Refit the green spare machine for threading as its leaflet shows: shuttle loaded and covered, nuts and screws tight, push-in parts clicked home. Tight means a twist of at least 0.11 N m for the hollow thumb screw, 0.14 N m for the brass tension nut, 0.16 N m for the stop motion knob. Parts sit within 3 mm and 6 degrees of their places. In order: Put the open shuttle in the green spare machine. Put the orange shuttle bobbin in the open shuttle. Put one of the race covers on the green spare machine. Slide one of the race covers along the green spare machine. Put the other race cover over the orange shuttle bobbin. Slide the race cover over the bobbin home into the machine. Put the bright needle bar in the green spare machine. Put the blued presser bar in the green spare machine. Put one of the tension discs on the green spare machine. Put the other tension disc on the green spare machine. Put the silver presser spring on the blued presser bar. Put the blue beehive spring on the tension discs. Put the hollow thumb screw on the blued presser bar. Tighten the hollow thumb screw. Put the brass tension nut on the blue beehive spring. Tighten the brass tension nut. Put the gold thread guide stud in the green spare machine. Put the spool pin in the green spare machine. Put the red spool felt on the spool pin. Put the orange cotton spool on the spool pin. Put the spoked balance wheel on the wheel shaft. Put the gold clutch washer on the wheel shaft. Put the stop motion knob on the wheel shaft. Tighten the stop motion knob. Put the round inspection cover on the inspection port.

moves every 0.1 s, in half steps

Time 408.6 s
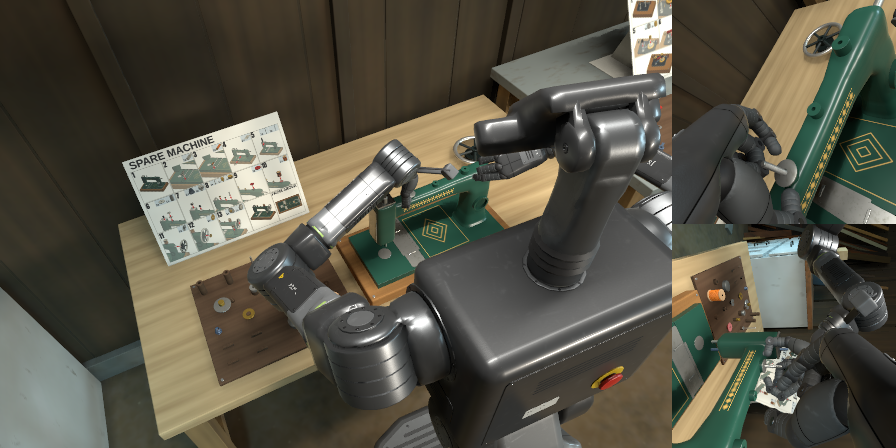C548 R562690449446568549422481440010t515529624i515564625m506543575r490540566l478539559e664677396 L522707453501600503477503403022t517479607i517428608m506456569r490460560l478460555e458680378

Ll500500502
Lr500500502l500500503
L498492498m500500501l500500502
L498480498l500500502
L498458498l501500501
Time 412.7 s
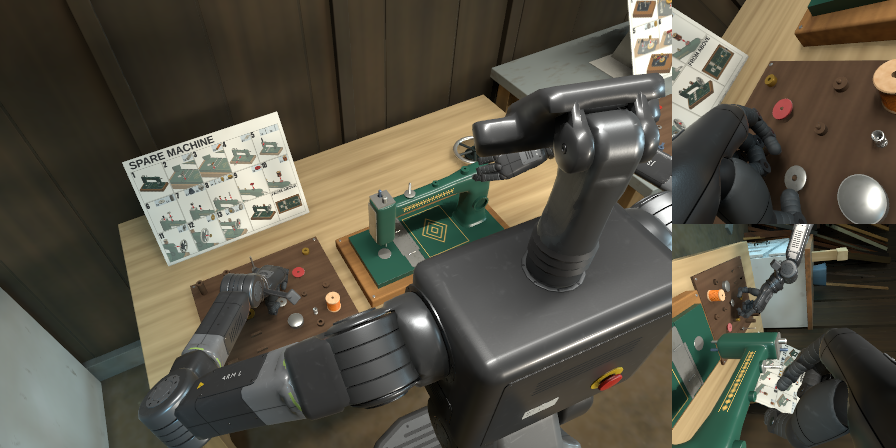C548 R562690449446568550422482440010t515529624i515564625m506543575r490540566l478539559e664677395 L442754417501600503477503403022t517479606i517427608m506456574r490460566l479461559e425680319

hold
hold
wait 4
L502498502
hold
hold
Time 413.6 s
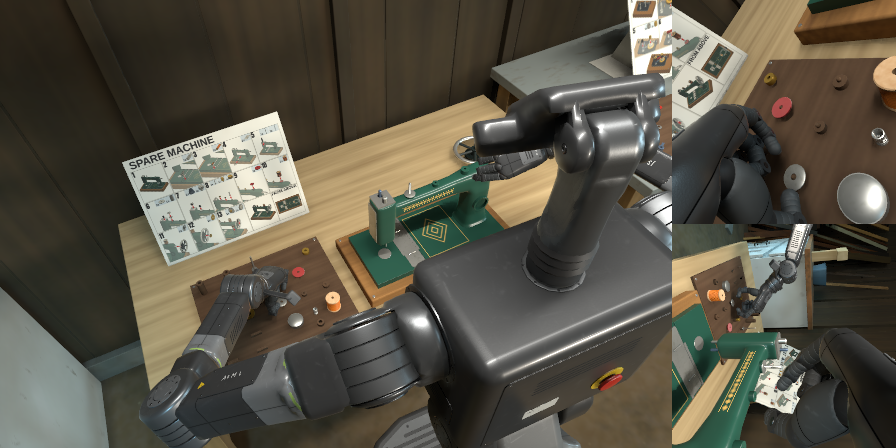C548 R562690449446568550422482440010t515529624i515564625m506543575r490540566l478539559e664677395 L442755417501600503477503403022t517479606i517427608m506456574r490460566l479461559e425680319

hold
L500504500
L498508502
L500510502
L500508502
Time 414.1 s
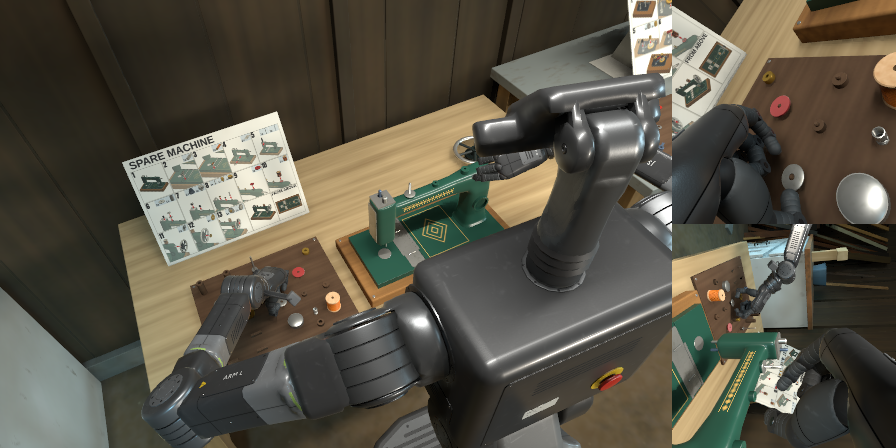C548 R562690449446568550422482440010t515529624i515564625m506543575r490540566l478539559e664677395 L442756417501600503477503403022t517479606i517427608m506456574r490460566l479461559e426681320

L500510500
L500510498
L500510498
L498510498
hold
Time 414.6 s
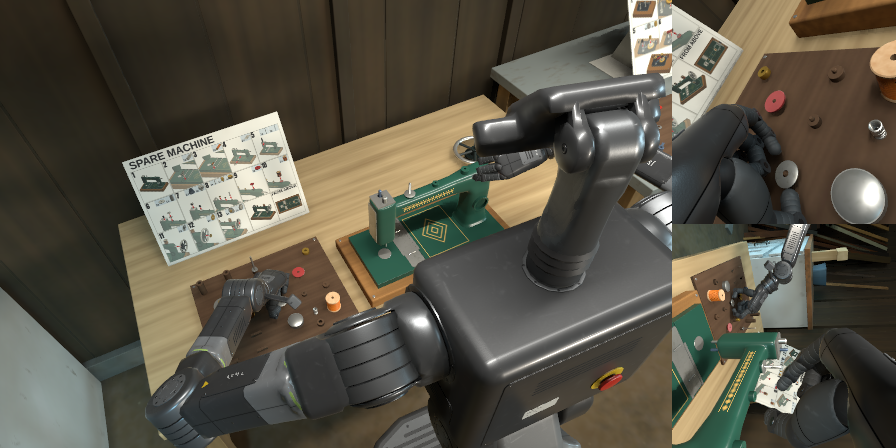C548 R562690449446568550422482440010t515529624i515564625m506543575r490540566l478539559e664677395 L441759417501600503477503403022t517479606i517427608m506456574r490460566l479461559e427682320

hold
hold
Lt501494500i501506500
Lt501489500i501511500
Lt500497500i500501500
Lt500498499i500502499m500500497r500499498l500499498
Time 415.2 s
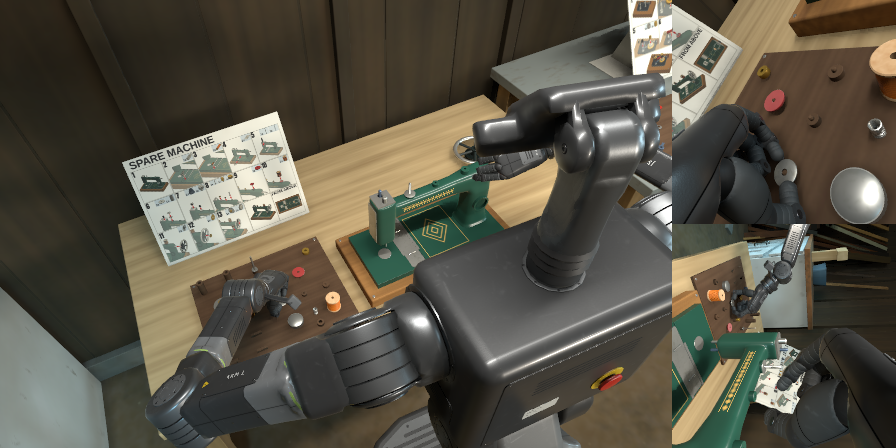C548 R562690449446568550422482440010t515529624i515564625m506543575r490540566l478539559e664677395 L441759417501600503477503403011t517472607i518435608m506456574r490460566l479461559e427682320

Lt499506500i500504500m500500501r500499500l500500501
Lt500503500i501504500m500500501l500500501
Lt500499500i501505499m500500499r500500499l500500499
Lt500496500i500503500m500500501r500500501l500500501
Lt501495500m500500501l500500501
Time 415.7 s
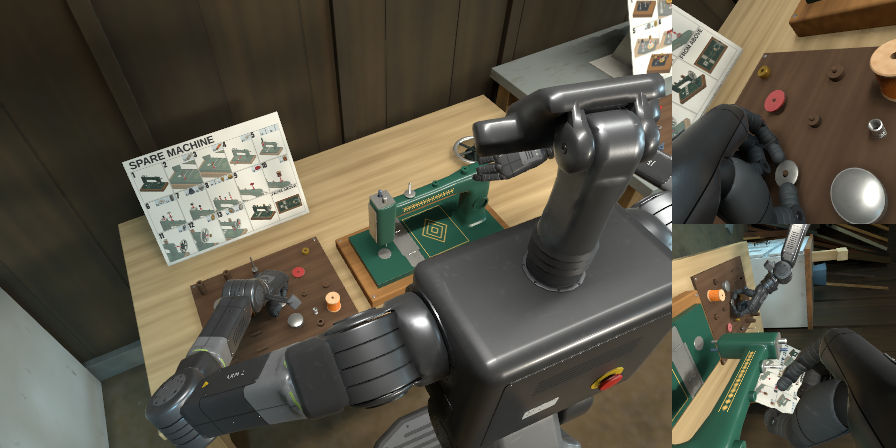C548 R562690449446568550422482440010t515529624i515564625m506543575r490540566l478539559e664677395 L441759417501600503477503403011t517473606i518438607m506456573r490459565l479461558e427682320

Li500499500l500500501
L500500500t500498499i500502499m500500499r500500499
Lt500497498i501504497m500500497r500500497l501500497
Li501505498
Lt500497499i501506498m500500497r500500497
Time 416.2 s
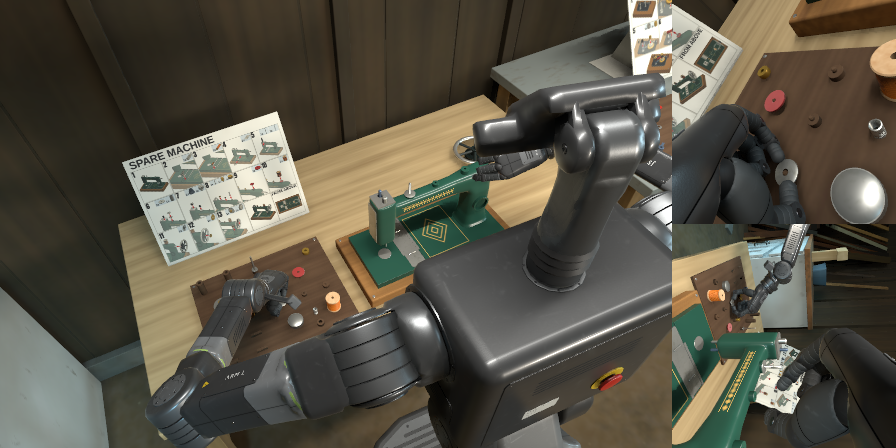C548 R562690449446568550422482440010t515529624i515564625m506543575r490540566l478539559e664677395 L441759417501600503477503403010t518472606i518437608m506456572r490459564l479461558e427682320

Lm500500497r500500497l500500498
Lm500500497l500500498
Lm500500497r500500497l500500498
Lt499497498m500500497r500500497l500499498
hold
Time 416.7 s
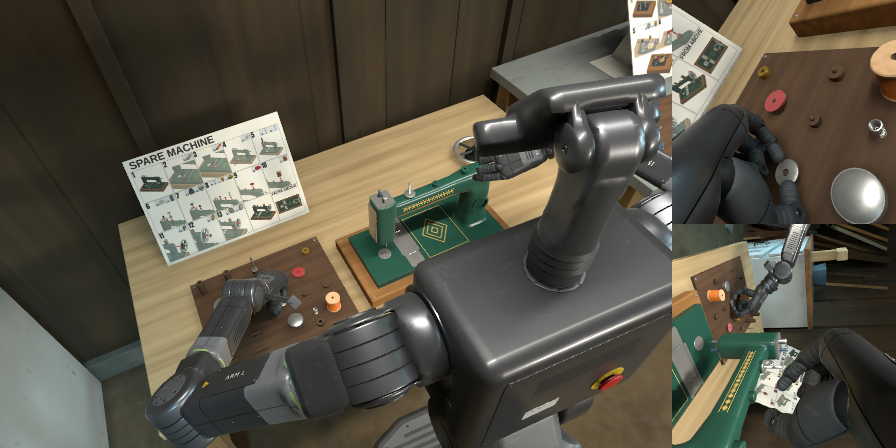C548 R562690449446568550422482440010t515529624i515564625m506543575r490540566l478539559e664677395 L441759417501600503477503403010t518471607i518437608m506456567r491460559l479460554e427682320

L502498500m500500497r499499498l500499498
L502496500
L502494502
L502490502
L502482502m500499500r500499499l500499499
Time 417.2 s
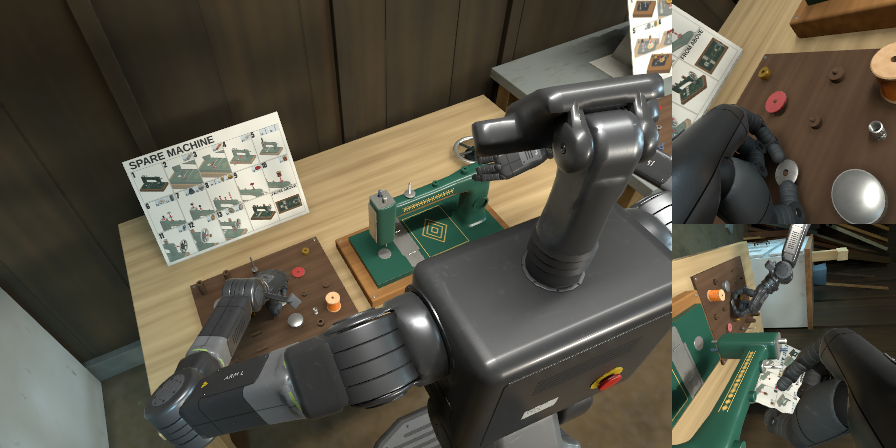C548 R562690449446568549422482440010t515529624i515564625m506543575r490540566l478539559e664677395 L441758417501600503478503403010t517471607i518437609m506456564r490459558l478459553e427682320

L502468500
L500468498
hold
L500496500
Le496494504
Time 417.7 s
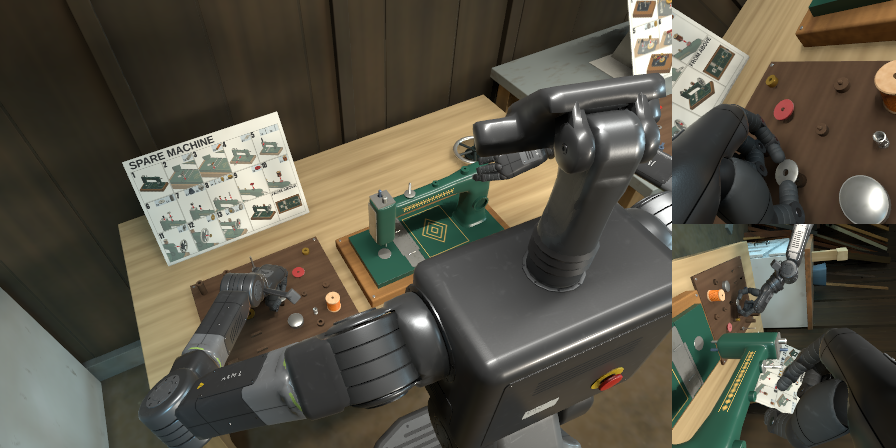C548 R562690449446568550422482440010t515529624i515564625m506543575r490540566l478539559e664677395 L442754417501600503477503403010t517471607i518437609m506455564r490458557l478458552e425680319

hold
hold
hold
L521468509
L541436516
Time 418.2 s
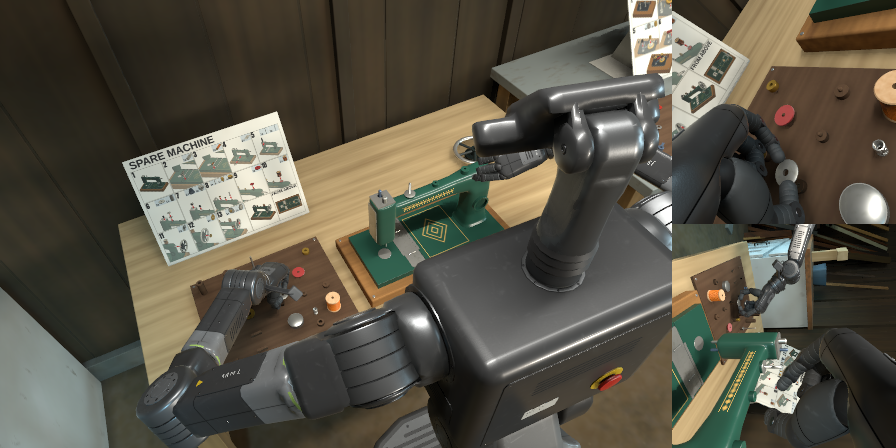C548 R562690449446568549422482440010t515529624i515564625m506543575r490540566l478539559e664677395 L443752417501600503478503403010t517471607i518437609m506455564r490458557l478458552e425679320

L553418521
L551424519
L553422521
L553422521
L551424519
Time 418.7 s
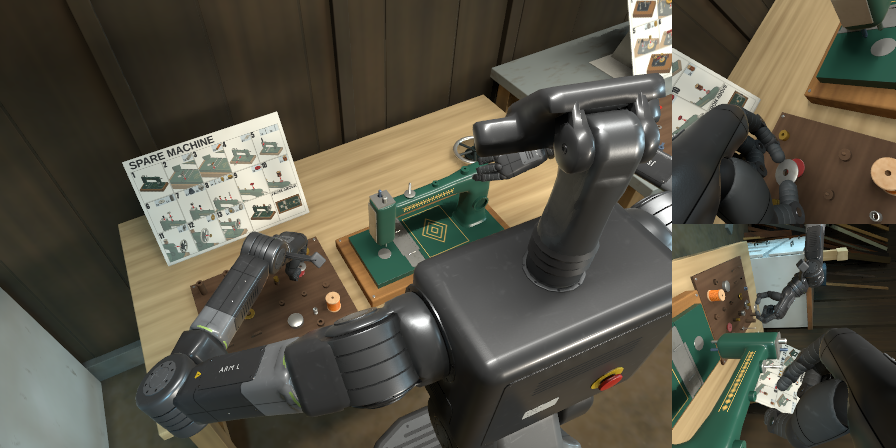C548 R562690449446568550422482440010t515529624i515564625m506543575r490540566l478539559e664677395 L458730423501600503478503403010t517471607i518437609m506455564r490458557l478458552e424677324

L551424515
L553426517
L561426521
L565428524
L568426526
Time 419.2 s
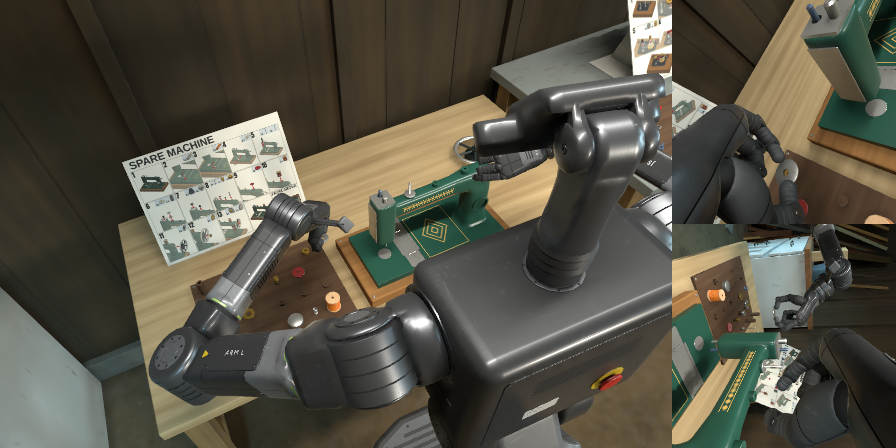C548 R562690449446568550422482440010t515529624i515564625m506543575r490540566l478539559e664677395 L473711429501600503478503403010t517471607i518437609m506455564r490458557l478458552e426677336

L565428524t498498499i501506497
L567428520
L565430520
L567434524e528480579
L574454534
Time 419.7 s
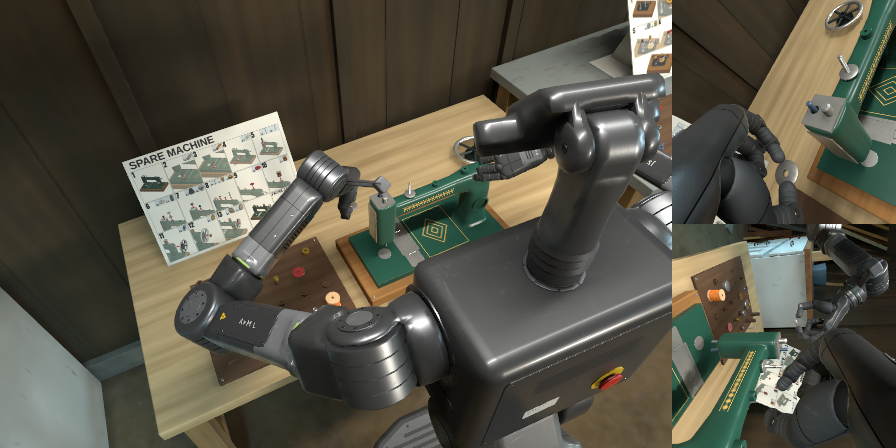C548 R562690449446568550422482440010t515529624i515564625m506543575r490540566l478539559e664677395 L491694435501600503478503403010t516472608i518437608m506455564r490458557l478458552e432675355

L582474542
L591484545
L589486543
L576498540
L564512537
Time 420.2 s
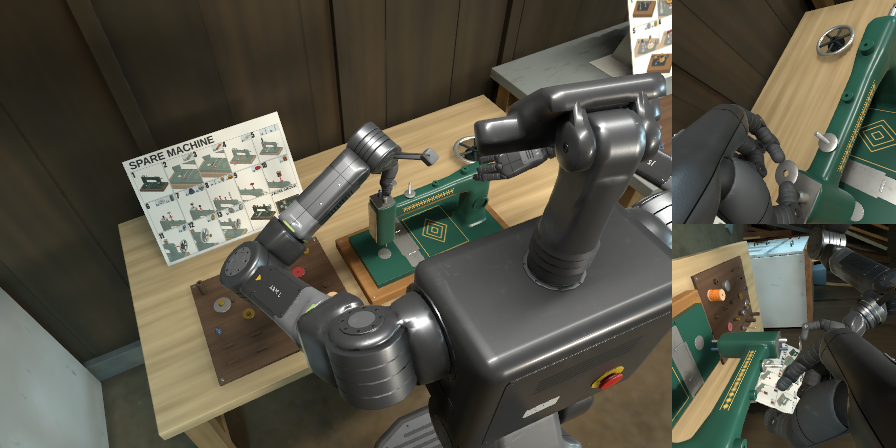C548 R562691449446568549422481440010t515529624i515564625m506543575r490540566l478539559e664677395 L512692447500600502477502403010t516472608i518437608m506455564r490458557l478458552e448673375

L554522533
L550522531
L537522524
L523520515
L508512506
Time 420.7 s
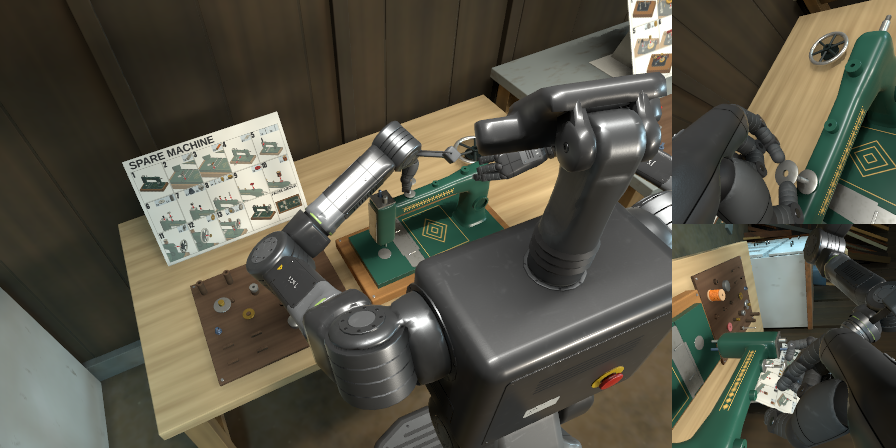C548 R562691449446568549422481440010t515529624i515564625m506543575r490540566l478539559e664677396 L522697454501600503477503403010t516472608i518437608m506455564r490458557l478458552e458675381

hold
hold
hold
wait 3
L498498496
L498498494
